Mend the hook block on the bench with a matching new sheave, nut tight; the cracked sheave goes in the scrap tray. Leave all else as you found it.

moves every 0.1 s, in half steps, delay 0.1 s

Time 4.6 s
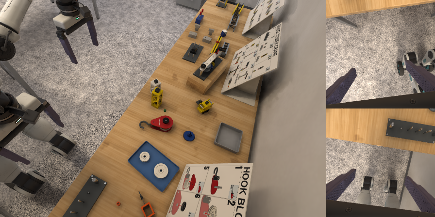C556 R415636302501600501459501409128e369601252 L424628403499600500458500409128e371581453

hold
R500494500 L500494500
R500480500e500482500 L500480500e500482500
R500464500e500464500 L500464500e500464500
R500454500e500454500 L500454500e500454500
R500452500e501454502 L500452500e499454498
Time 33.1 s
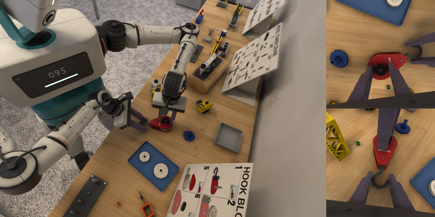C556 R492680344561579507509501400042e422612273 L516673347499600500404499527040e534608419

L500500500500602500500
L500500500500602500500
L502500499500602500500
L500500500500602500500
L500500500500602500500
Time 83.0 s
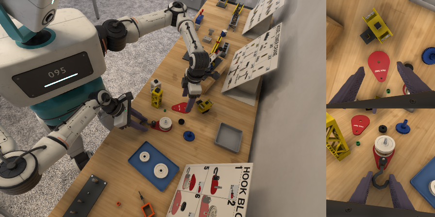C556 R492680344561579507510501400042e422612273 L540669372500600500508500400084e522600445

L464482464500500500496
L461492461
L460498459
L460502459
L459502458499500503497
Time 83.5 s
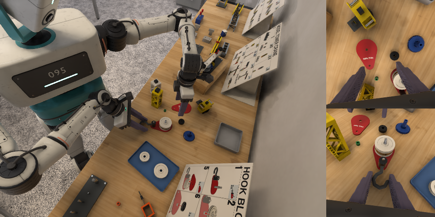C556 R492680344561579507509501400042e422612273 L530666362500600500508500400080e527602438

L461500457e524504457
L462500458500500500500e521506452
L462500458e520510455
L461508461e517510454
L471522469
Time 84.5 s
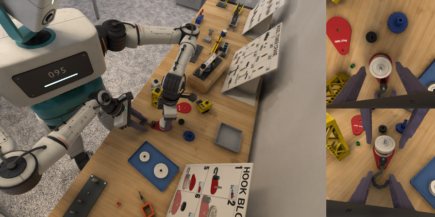C556 R492680344561579507510501400042e422612273 L515675346500600500508500400077e534608419

hold
L500504500
hold
L500500500
L500498500500500500495
hold
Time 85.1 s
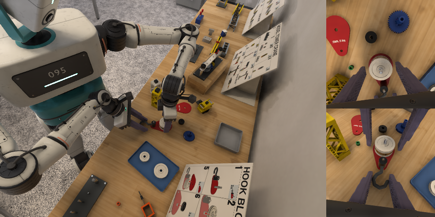C556 R492680344561579507510501400042e422612273 L515677346500600500508500400077e534609419

L500496500
hold
hold
hold
hold
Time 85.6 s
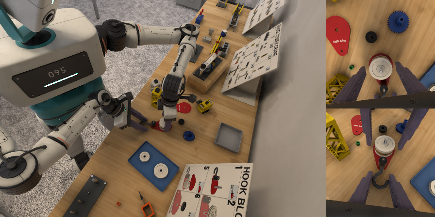C556 R492680344561579507510501400042e422612273 L515676346500600500508500400077e534609419

L500500500500500500495
hold
L500500500500500500495
hold
L500500500500500500495
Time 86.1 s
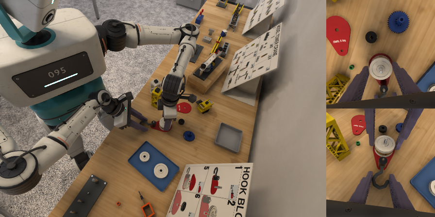C556 R492680344561579507510501400042e422612273 L515676346500600500508500400062e534609419

hold
L500500500500500500495
hold
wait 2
L500496500
L500494500
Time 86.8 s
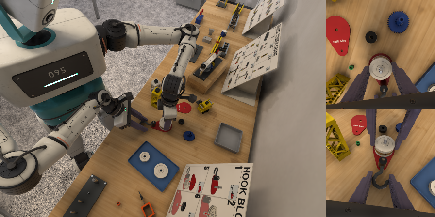C556 R492680344561579507510501400042e422612273 L515676346500600500508500400057e534609419

L500490500
L500486500
L501484502
L501482502
L500480500
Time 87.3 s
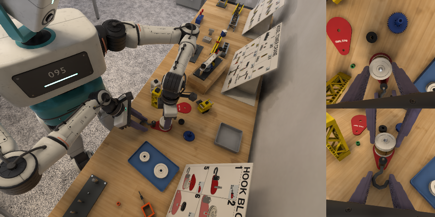C556 R492680344561579507510501400042e422612273 L515673346500600500508500400057e534608419

L500482500
L500484500
L502486499
L502490499
L499492498
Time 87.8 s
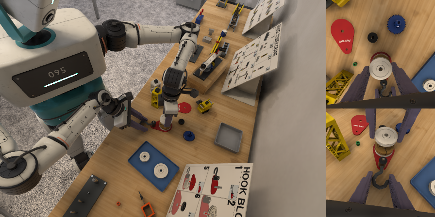C556 R492680344561579507510501400042e422612273 L516669346500600500508500400057e534607419

hold
hold
hold
L502498496
L504496492
L505494487
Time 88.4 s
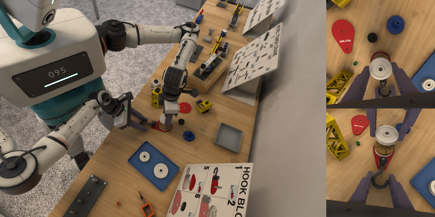C556 R492680344561579507510501400042e422612273 L516667346500600500508500400057e535607418

L506494481
L509498477
L512500472
L513502467
L515504461
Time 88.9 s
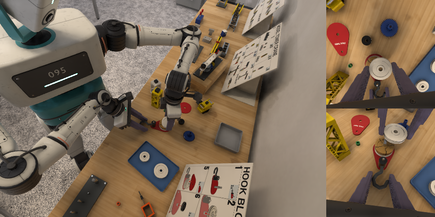C556 R492680344561579507510501400042e422612273 L518666341499600500508500400057e536608413

L515504458
L517504457
L518506456
L519508458e502498464
L516516460
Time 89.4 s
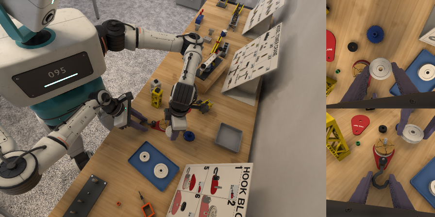C556 R492680344561579507510501400042e422612273 L522668329499600500508500400057e537609402

L513524462
L510532472
L506534484
L503534493
L501532497
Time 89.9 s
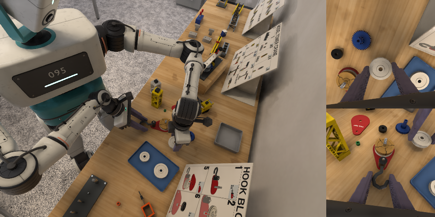C556 R492680344561579507510501400042e422612273 L525675321500600500508500400057e537612395

L500528500
L501522502
L500516500
L500512500
hold
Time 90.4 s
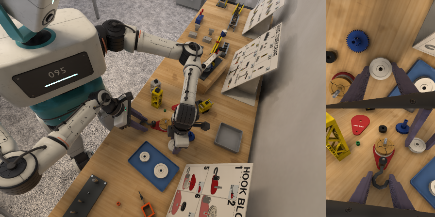C556 R492680344561579507510501400042e422612273 L526682320500600500508500400057e536614395

hold
L500502500500500500514
L500502500500500500513
hold
hold
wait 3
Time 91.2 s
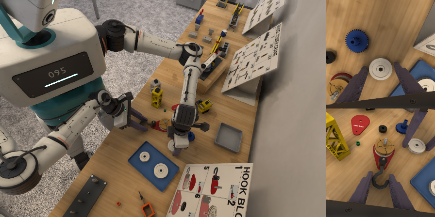C556 R492680344561579507510501400042e422612273 L526683320500600500508500400070e536615395

hold
L502494499
L502488499
L499484498
L497480499
L500474500
L500468500
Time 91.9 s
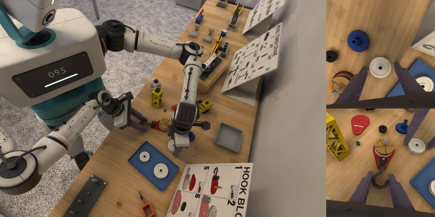C556 R492680344561579507510501400042e422612273 L526679320500600500508500400070e537614395

L498462504
L495458506
L492462517
L490468528
L487480538
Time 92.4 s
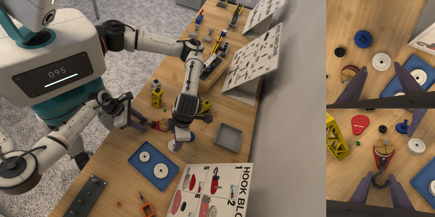C556 R492680344561579507510501400042e422612273 L525669322500600500508500400070e537610396

L483492546
L482500548
L481502547e497492546
L480500545e496490544
L482500544e495490542
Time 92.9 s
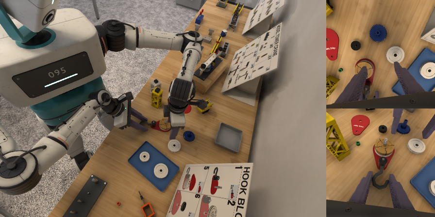C556 R492680344561579507510501400042e422612273 L520667334500600499508499400070e537608407

L483504546
L483508543
L488520532
L494534519
L497538509
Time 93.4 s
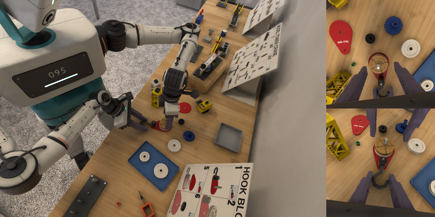C556 R492680344561579507510501400042e422612273 L516669345500600499508499400070e535607418

L499536503
L500528500
L499522498
L500516500
L500512500
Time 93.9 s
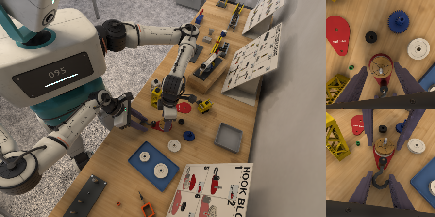C556 R492680344561579507510501400042e422612273 L515677346500600500508500400070e534609419

L500506500
hold
hold
L500500500500500500496
L502500499
L502500499500500500495
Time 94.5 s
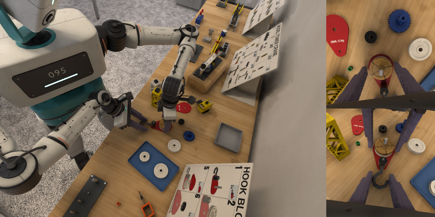C556 R492680344561579507510501400042e422612273 L515679346500600500508500400070e534610419

hold
L500500500500500500495
hold
L500500500500500500495
hold
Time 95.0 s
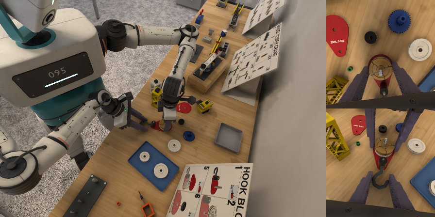C556 R492680344561579507510501400042e422612273 L516679346500600500508500400058e534610419

L500500500500500500495
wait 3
L500496500
L501492502
L501488502
L501486502
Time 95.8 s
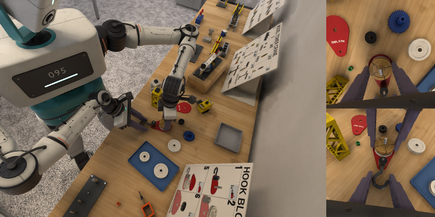C556 R493680344561579507510501400042e422612273 L516678346499600500508500400057e534609419

L501482502
L500482500
L500482500
L500482500
L500480500
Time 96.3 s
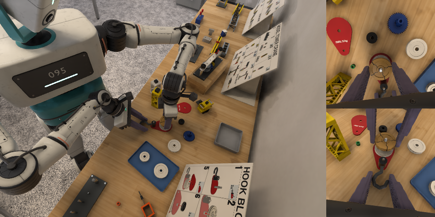C556 R493680344561579507510501400042e422612273 L516673346500600500508500400057e534608419

L500480500
L499482498
L499486498
L502490499
L500492500
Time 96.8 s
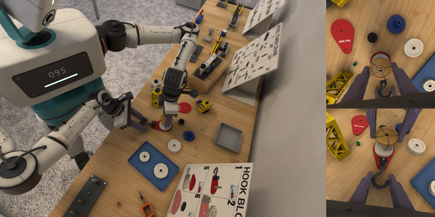C556 R493680344561579507510501400042e422612273 L516669346500600500508500400057e535607419

hold
hold
hold
L503496498
L508492497
L512488497
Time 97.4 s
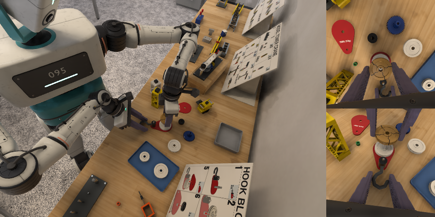C556 R493680344561579507510501400042e422612273 L516667346499600500508500400057e535607419

L518486498
L525488495500502500500
L534492493
L539496493500504500500
L544498494499506498500
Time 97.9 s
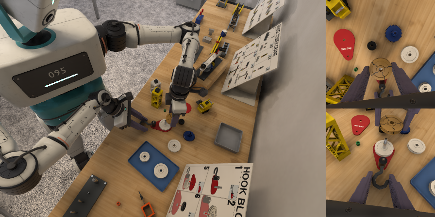C556 R493680344561579507510501400042e422612273 L523664345499600500507500400057e535606419

L552498491499506498500
L558500492501506497500
L561500490502506499500
L564500488500506500500
L566502486499506498500
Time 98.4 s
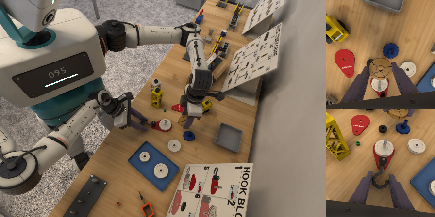C556 R492680344561579507510501400042e422612273 L538664342499600500501500400057e535606417

L564502488499506498500e504492485
L564500488499508498500e505492479
L564500488499508498500
L563500489501506497500
L563498489501506497500
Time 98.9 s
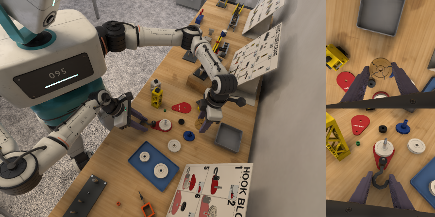C556 R492680344561579507510501400042e422613273 L556665339499600500494500400057e536606411

L563498489499506498500
L564500490499506498500
L564498490499506498500
L564498488499508498500
L564500488501508497500
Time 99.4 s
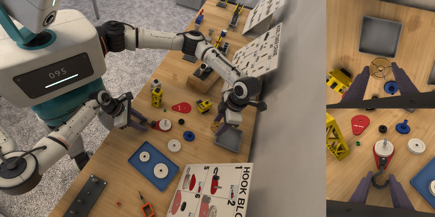C556 R492680344561579507510501400042e422613273 L573664336499600499488499401057e537606402

L563504489501506497500
L556518490501506497500
L549532493
L533542495501502497500
L517544496499502498500
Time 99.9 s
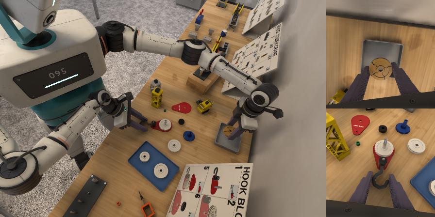C556 R492680344561579507510501400042e422613273 L588669334499600500483500402057e537606388

L506542498
L502538499
L501532497
L500526500
L500520500
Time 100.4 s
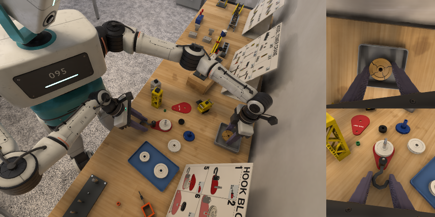C556 R492680344561579507510501400042e422613273 L590679333500600500482499402057e536610386

L500514500
L499506498
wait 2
L500504500500500500515
L500504500500500500510
hold
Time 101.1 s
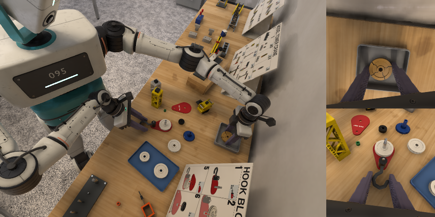C556 R492680344561579507510501400042e422613273 L590682333500600500482500402057e536612385

hold
hold
L499500498
hold
hold
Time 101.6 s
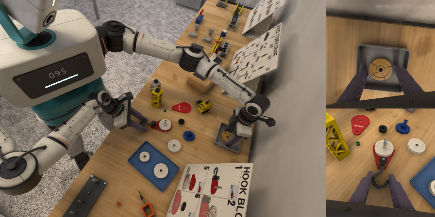C556 R492680344561579507509501400042e422613273 L590682333500600500482500402067e536612385

hold
L500494500
L500488500
L500480500
L500474500
L500468500e501482502
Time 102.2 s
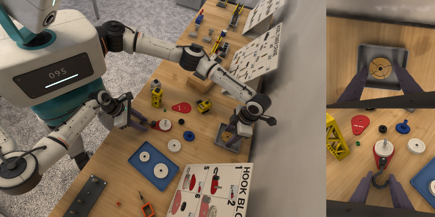C556 R492680344561579507509501400042e422613273 L589679333500600500482500402067e536611386

L498462501e502478503
L496456501e503474505
L488454496e503480508
L469460494500498500500
L450472491500494500503
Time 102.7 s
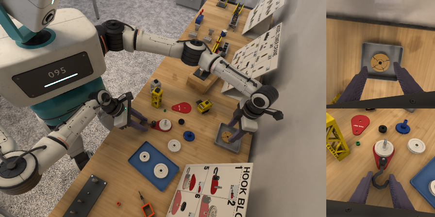C556 R492680344561579507509501400042e422612273 L588669333500600500482500402067e537605387

L437488492501494502500
L430498490501494502500
L426502490499494503500
L424502491499494503500
L426502490501494502500
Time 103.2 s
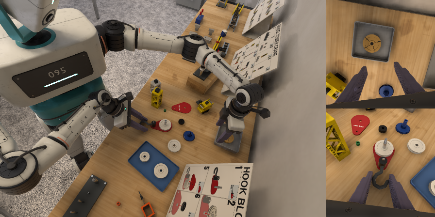C556 R492680344561579507509501400042e422612273 L571665330500600500487500401070e537606397

L426502488501494502500
L425500483499494503500
L427498482499494503500e500498500
L429500478500494500500
L433500473500494500503
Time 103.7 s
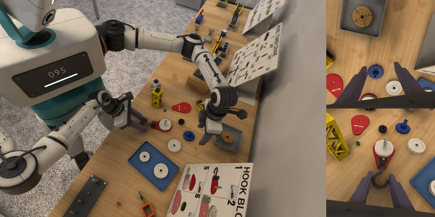C556 R492680344561579507509501400042e422612273 L551665327500600500493500400070e537607400

L436502466499494503500
L439502460499494503500
L438504455501494502500
L440504451500494500500
L445506448500494500500
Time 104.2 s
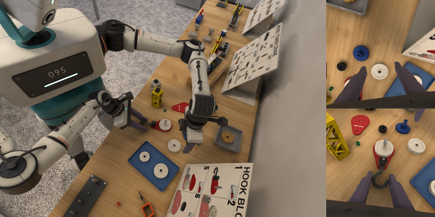C556 R492680344561579507509501400042e422612273 L533665317500600500499500400073e537609391

L451506446498494501500e490498444
L454504444498494501500
L455504441
L454508444500496500500
L457512452500494500500
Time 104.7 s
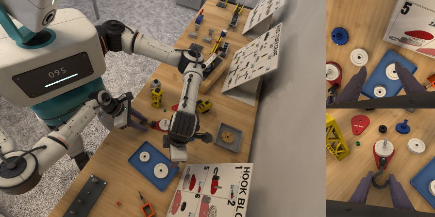C556 R492680344561579507509501400042e422612273 L519667302500600500504500400073e534610375

L467524462
L479536473498498501500
L489540488
L495540496
L499534498
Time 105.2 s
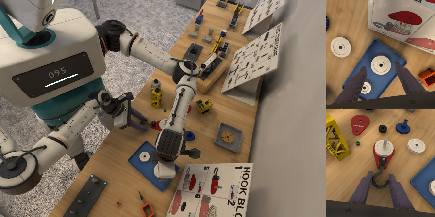C556 R492680344561579507509501400042e422612273 L511674293499600500508500400073e529614365

L500528500
L501520502
L501514502
L498508501
hold
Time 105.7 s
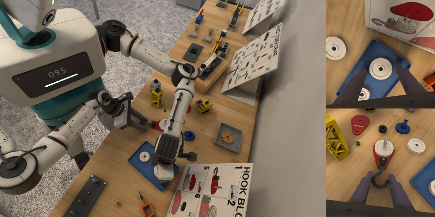C556 R492680344561579507509501400042e422612273 L511681293499600500508500400073e529617366

L500500500
hold
L500500500500500500495
L502500499
L502498499
L502498499500500500495
hold
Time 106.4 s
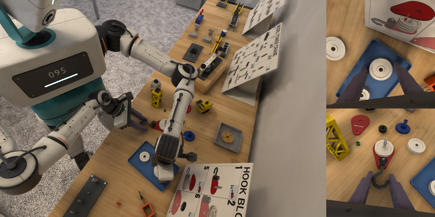C556 R492680344561579507509501400042e422612273 L511681293499600500508500400068e529617366

L500500500500500500495
hold
L500500500500500500495
hold
hold
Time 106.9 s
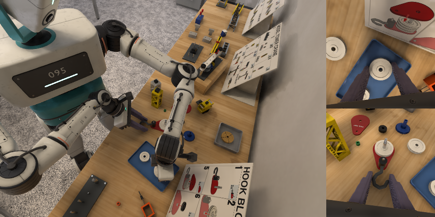C556 R492680344561579507509501400042e422612273 L511681293499600500508500400057e529617366

L500500500500500500495
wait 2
L500496500
L502492499
L502486499
L502482499
L500476500
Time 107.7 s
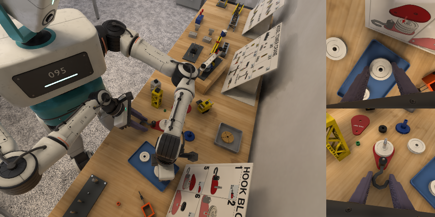C556 R492680344561579507509501400042e422612273 L511679292499600500508500400057e529616366

L498472501e503478498
L499468503e505478504
L501466509
L502464521
L503468532
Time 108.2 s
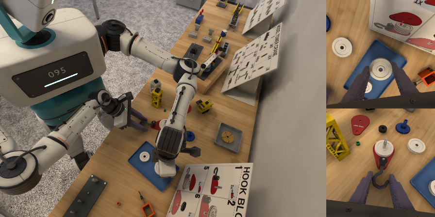C556 R492680344561579507509501400042e422612273 L512671294499600499508500400057e530612366

L502476542
L502486549
L503494554
L505498553
L503498551
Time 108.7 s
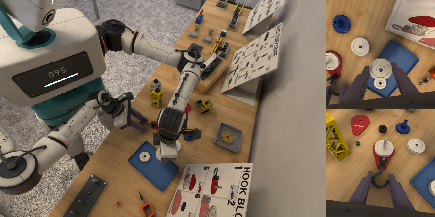C556 R492680344561579507509501400042e422612273 L512666307500600499508499400057e534610377

L502498552
L503500554
L505500553
L505502553
L505502553
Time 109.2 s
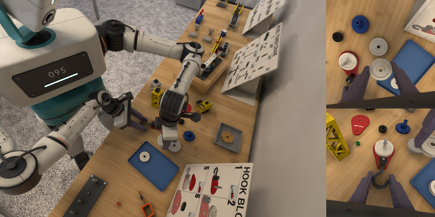C556 R492680344561579507510501400042e422612273 L513666321499600499507499400057e537611390

L505502553
L503500551
L504500548
L504498545
L502498542
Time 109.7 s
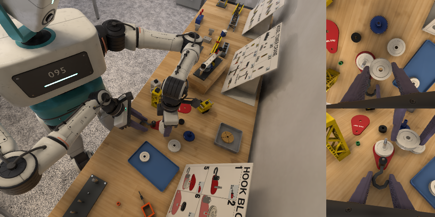C556 R492680344561579507510501400042e422612273 L515666335499600499508499400057e537610405

L503498539
L502500535
L501502530
L501506523
L500508514
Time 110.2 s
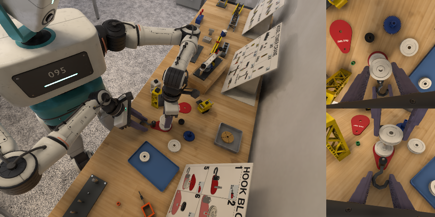C556 R492680344561579507509501400042e422612273 L515666345499600500508500400057e535608416

L500510507
L499510503
hold
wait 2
L501502502
hold
